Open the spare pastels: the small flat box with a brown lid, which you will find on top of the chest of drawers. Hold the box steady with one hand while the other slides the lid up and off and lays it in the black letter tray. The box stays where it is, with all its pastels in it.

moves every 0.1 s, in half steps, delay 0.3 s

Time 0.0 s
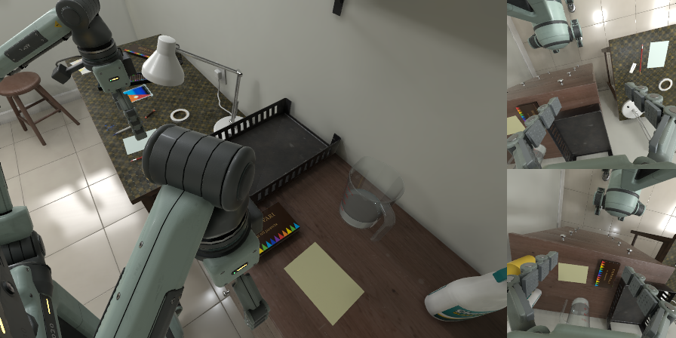C551 R491597282500600500444500583116e459576214 L428603373501600500444500583116e354582364

hold
R499504502501500498500 L506502496
R498510506504500495500e505504487 L516506491501500498500
R496520511508500490500e510510474 L535514481503500497500e519508511
R494530517510500485500e514514463 L552520468505500493500e533514521
R492542522514500480500e519520456 L569526458505500491500e541508511
R488550526518500475500e525528452 L579530449506500489500e545496493
R488554527519500473500e531532456 L588532443506500489500e548490482
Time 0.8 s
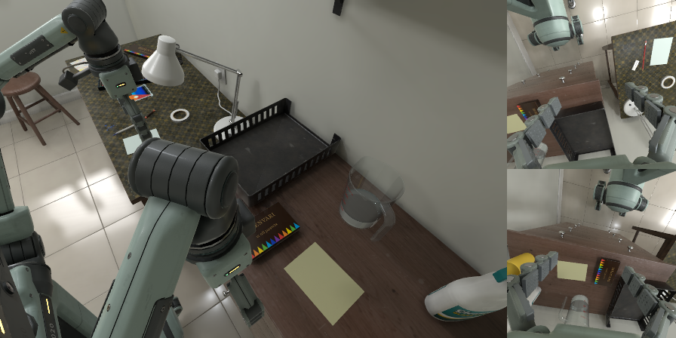C551 R490600284505600504444500583116e460577211 L434605370502600502444500583116e356583365

R488552532521500474500e534534466 L589532446506500489500e552488477
R490554533520500475500e535534475 L588530448506500489500e553490473
R491554531518500475500e537536482 L589528446507500488500e556492470
R489554528518498475500e538536489 L589526446507500488500e557492468
R488554527519498473492e537534493 L589526446507502488488e558494464
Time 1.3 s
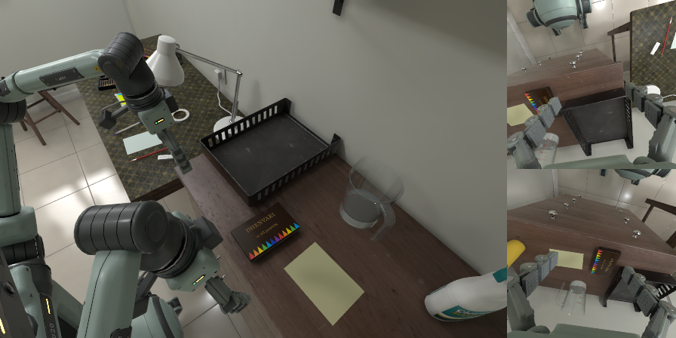C551 R487614292530593520444500583116e467584200 L456613355511599508444499583116e370582363

R488554527521500474500e535532503 L589528446507502488500e561498463
R489552528520500475500e530526511 L590530448507500488500e562502459
R489550530518500475500e518510515 L589536450504500489500e565508458
R489550530519500473500e505496521 L587542450504500491500e567514459
R489546528516498474500e499488525 L577542454505500493500e562516461
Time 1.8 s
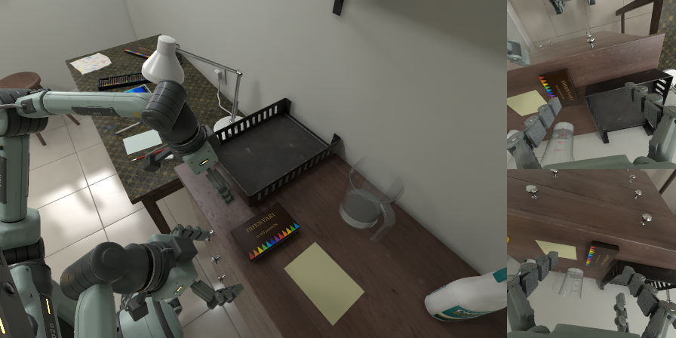C551 R484629300552577536444500583116e477593198 L480621340520597515444499583116e387580353

R489542524514498480500 L567538459505500493500e553516467
R491532518512500485500 L552530470e540516474
R493520512508500490500 L534520483e523512483
R496510505504498495500 L518510492
R497504501501498498500
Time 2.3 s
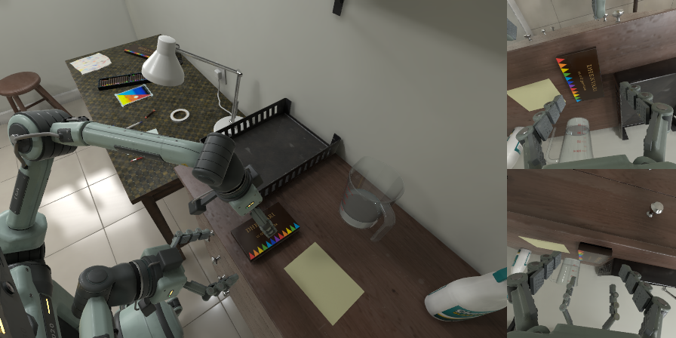C551 R481642307568557546444500583108e479592205 L501632327525595519444499583104e405584342

L501500498501500498500
L500498500
hold
hold
R505504504503500497500 L501508503500500500496
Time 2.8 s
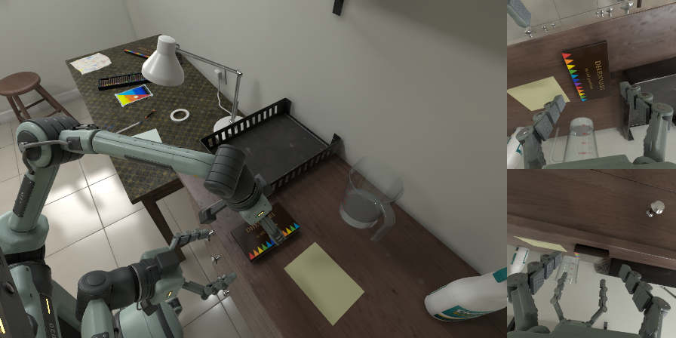C551 R480644308570553548443500582108e479591208 L504634326527595519444499583104e409586339

R512512509505500491500 L502518505
R520524514510500485500 L505534508
R525530518513500482500 L505546510498500499506
R526528521513500482500 L505546508
R526522521510500485500 L502540505
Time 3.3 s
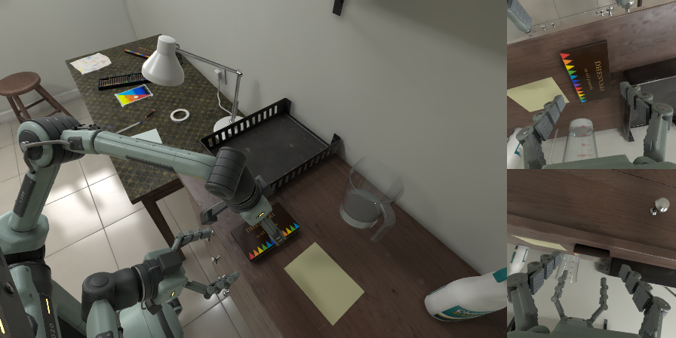C551 R482646310572548550443500582108e480591209 L505636326527594519444500583104e409586340

R523516517 L502534501
R520510514501500496482 L501530498
R515504510e500502504 L501520498
R511502506 L500512500e498498495
R506500502 Le498496495
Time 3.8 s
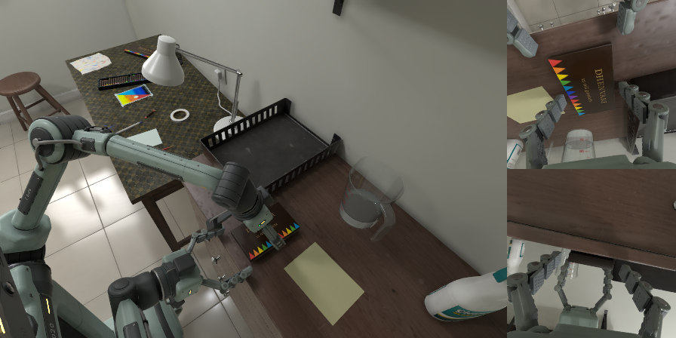C551 R489652315577535553443500582108e484594219 L506648328527595518444500583100e410589344

hold
hold
L500500500500500500476
L500500500
hold
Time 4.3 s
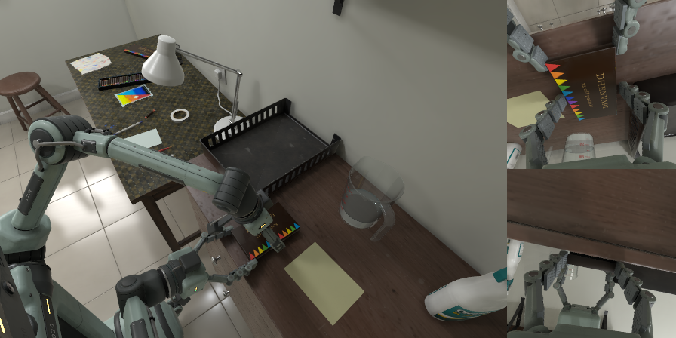C551 R491653316577534553443500582090e484594219 L506650328527595518444500583100e410589343

hold
hold
hold
hold
hold
L499496502499500504500
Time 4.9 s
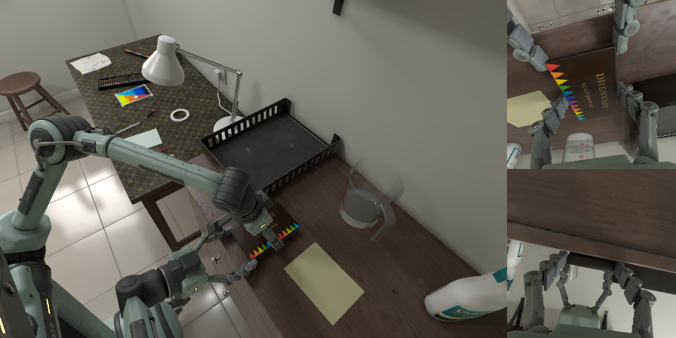C551 R491653316577534553443500582090e484594219 L506650328527594518444501583089e410589343

L499490502495500507500
L501486503495500509500
L501484503495500509500
L502486501495502509500
L502490501495502507500
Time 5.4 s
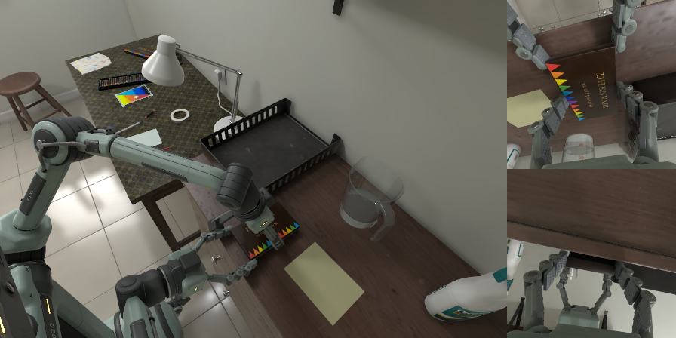C551 R491652316577534553443500582090e484594219 L506649328524596516444500583089e411590343

R500502500 L501494503
L500498500499500502500
hold
R500500500500500500490
L500500500
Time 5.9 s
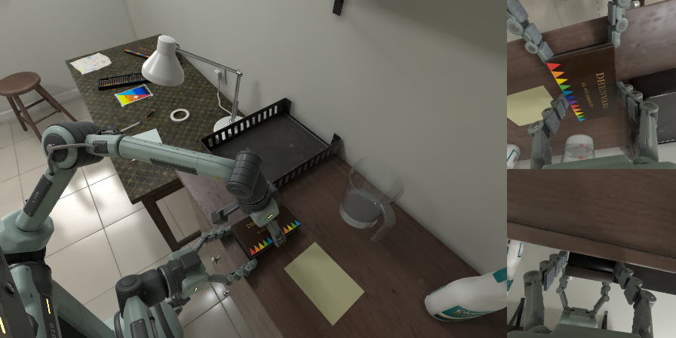C551 R491653316577534553443500582090e484594219 L506646328519597512444500583089e414592343

hold
hold
hold
hold
hold
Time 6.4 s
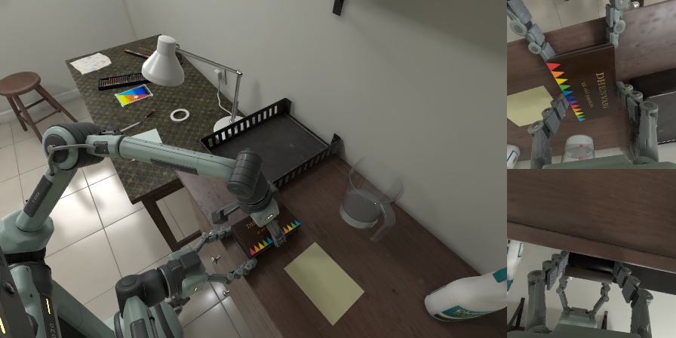C551 R491653316577534553443500582085e484594219 L506646328518598512444500583088e414592343

L500496500
L500488500
L500476500501500498500
L500464500504500495500
L497450501508500490500
L496442499509500488500
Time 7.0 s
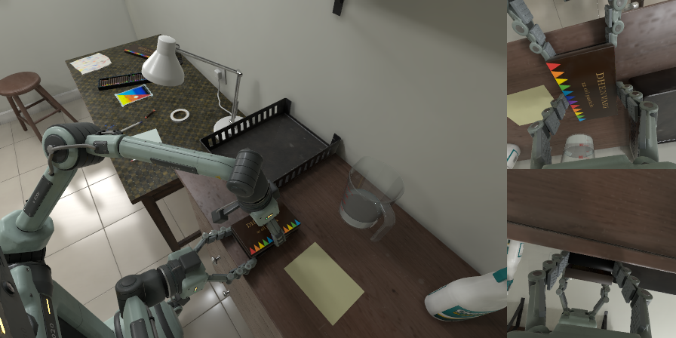C551 R491653316577534553443500582084e484594219 L506645328518598512444500583088e414592342

L496452499506500489500
L498470499505500493500e485484490
L499486502e490490492
L500496500
hold
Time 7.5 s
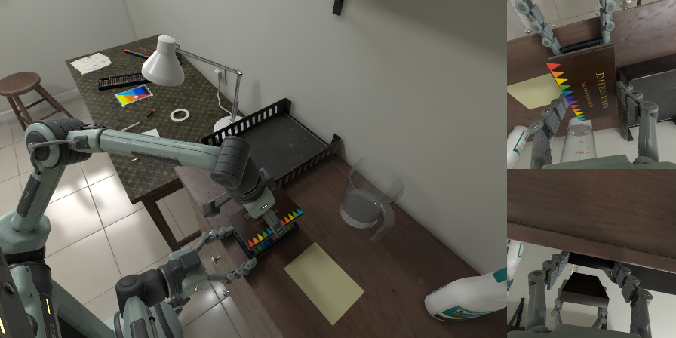C551 R491653316577534553443500582084e484594219 L506633328525595517444500583088e410587340

hold
L500500511
L502500524
L504502546
L504502563497498501500
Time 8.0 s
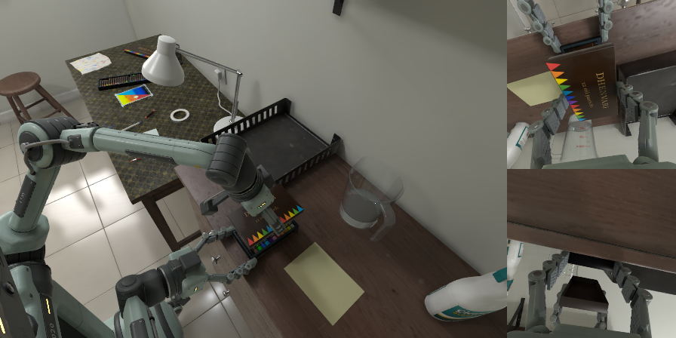C551 R491653316577534553443500582084e484594219 L506631328527594519444500583088e409586339

L504500581
L506498592
L506500598499498502500
L506502598e508522524
L504504598500498500500e511520521
